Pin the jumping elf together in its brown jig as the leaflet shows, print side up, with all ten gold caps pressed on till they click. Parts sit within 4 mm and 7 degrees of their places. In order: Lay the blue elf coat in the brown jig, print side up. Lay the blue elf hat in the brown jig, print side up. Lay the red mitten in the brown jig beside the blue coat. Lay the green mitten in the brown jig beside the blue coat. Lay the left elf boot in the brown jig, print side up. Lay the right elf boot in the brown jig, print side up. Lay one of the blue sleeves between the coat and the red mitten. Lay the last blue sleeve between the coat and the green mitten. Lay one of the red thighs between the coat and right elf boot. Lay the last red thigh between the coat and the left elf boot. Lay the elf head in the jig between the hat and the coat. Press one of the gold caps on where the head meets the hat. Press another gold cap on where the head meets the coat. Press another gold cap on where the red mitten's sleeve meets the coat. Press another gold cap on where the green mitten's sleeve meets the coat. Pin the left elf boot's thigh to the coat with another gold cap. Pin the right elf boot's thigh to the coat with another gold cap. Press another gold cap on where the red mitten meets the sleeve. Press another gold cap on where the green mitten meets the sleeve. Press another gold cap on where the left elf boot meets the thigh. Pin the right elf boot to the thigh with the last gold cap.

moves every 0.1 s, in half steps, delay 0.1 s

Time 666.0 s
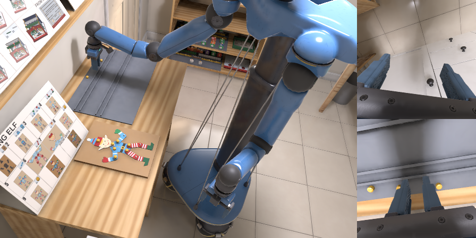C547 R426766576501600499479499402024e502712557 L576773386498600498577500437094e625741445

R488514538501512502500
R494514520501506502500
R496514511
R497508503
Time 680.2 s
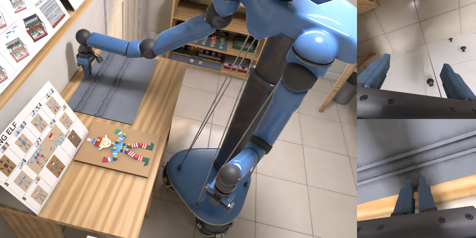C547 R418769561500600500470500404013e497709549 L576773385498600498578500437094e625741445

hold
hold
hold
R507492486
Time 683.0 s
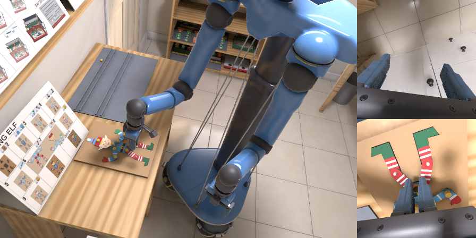C547 R492766443499600500471499404013e539730504 L576773385498600498578500437094e625741445

R520514465502500499500
R511516480
R504514489
hold
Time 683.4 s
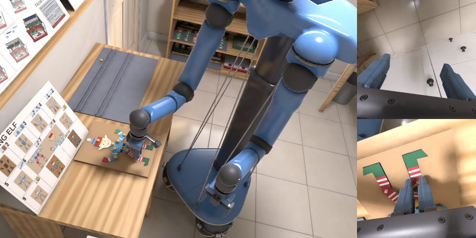C547 R495769438500600501471501404013e540729501 L576773385498600498577500437094e625741445

hold
R500500500
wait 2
R500502500
R498504501
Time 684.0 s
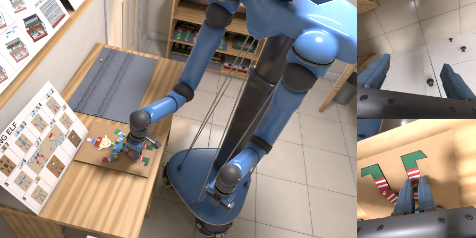C547 R495770438500600500471500404013e540729501 L576773385498600498578500437094e625741445

R498510501
R500514500
R501514502
R501516502
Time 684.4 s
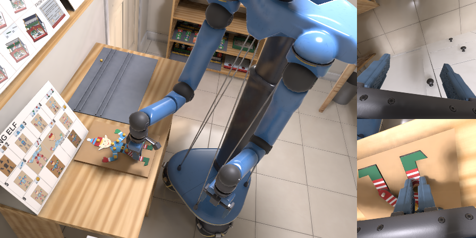C547 R495772438500600500471500404013e540729501 L576773385498600498578500437094e625741445

R501516502
R500518500
R500510500
R500504500
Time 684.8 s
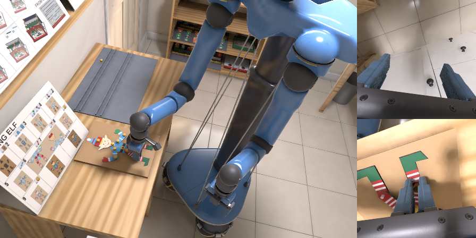C547 R495773438499600500471500404013e540729501 L576773386498600498577500437094e625741445

R500502500
hold
hold
R500502500500500500515
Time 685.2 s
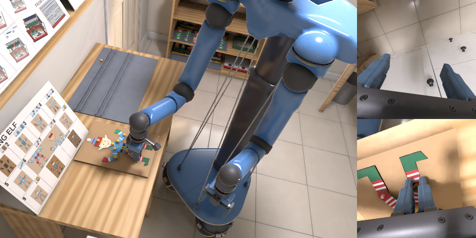C547 R495772438500600500471500404013e540729501 L576773385498600498578500437094e625741445

R500502500499500498512
hold
R500502500500500500500
hold
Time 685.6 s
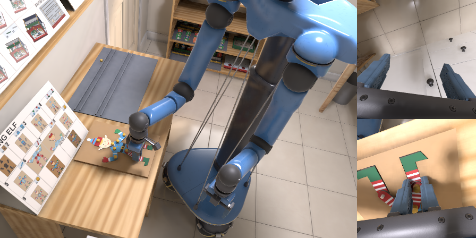C547 R495773438500600500471500404025e540729502 L576773385498600498578500437094e625741445

R500496500
R498490501
R498480501
R501472502
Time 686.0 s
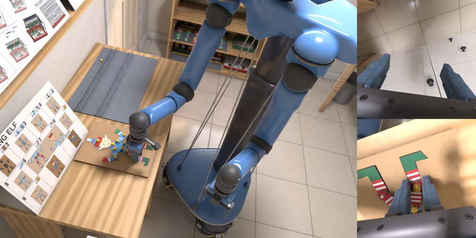C547 R495771438500600500471500404025e540729501 L576773385498600498578500437094e625741445

R501468502
R500468500
R500480500
hold
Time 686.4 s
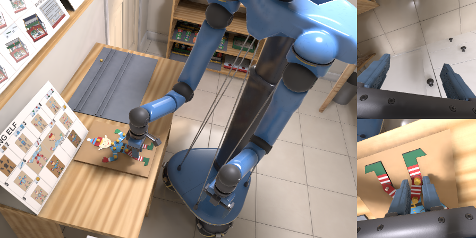C547 R495765438500600500471500404025e539728500 L576773385498600498578500437094e625741445

hold
R496498515498500501500
R488496532495500504500
R478496551493500505500
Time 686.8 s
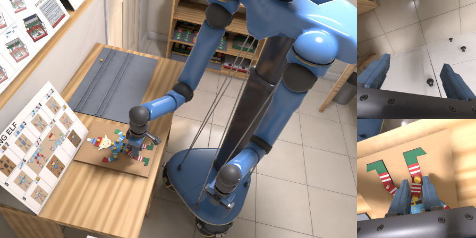C547 R494764440499600499471499404025e540730503 L576773385498600498577500437094e625741445

R471496569494500507500
R461500591494500507500
R454502605494500507500
R450502611497500508500
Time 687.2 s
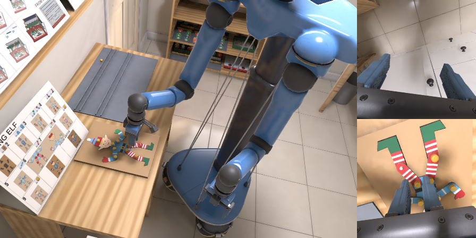C547 R486764457495600494471493405025e542735515 L576773385498600498577500437094e625741445

R451502613501500506500
R453500614502500506500
R453496614504500505500
R452498615504500505500
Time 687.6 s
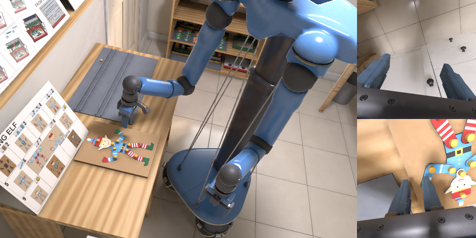C547 R476764482490599493471490405025e544738525 L576773385498600498578500437094e625741445

R452500615504500505500
R452498617505500502500
R454498616506502499500
R453500614506502499500
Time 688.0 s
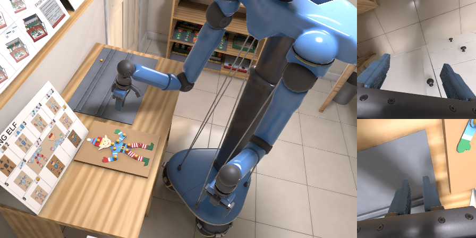C547 R465764507488599496471492404025e541738532 L576773385498600498578500437094e625741445

R451502613506500499500
R453504614505500496500
R456504615504500494500
R455502613506500493500
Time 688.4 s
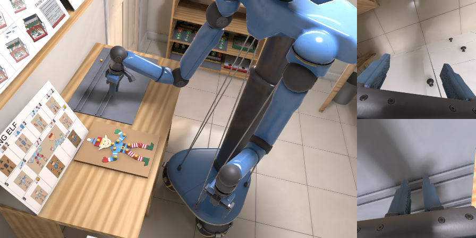C547 R455764532490600498471496404025e533735538 L576773385498600498578500437094e625741445

R455500613505500491500
R457498612502500488500
R457496612500500489500
R455498611499500494500
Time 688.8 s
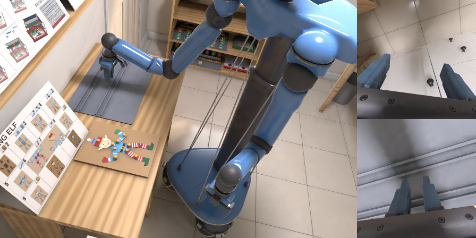C547 R445765557498600500471499404025e520728547 L576773385498600498578500437094e625741445

R453498612501500497500
R453498612
R452498610
R457504597
